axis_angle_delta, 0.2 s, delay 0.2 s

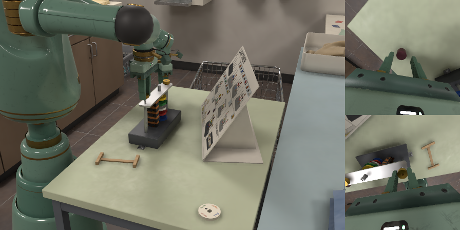R 358 -160 182, -1 0 -100, -55 -83 0, 25. L 496 213 48, 0 0 -100, 14 -99 0, 46. Base. Camera 189 -1278 662, 20 87 -44, 97 -23 0

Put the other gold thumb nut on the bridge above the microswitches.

right position: 0.2 -0.1 -0.4; rotation: 0.62 -0.79 -0.03 0.5; gripper: 1.2
left position: 0.0 0.0 0.0
base: 0.0 0.0 0.0
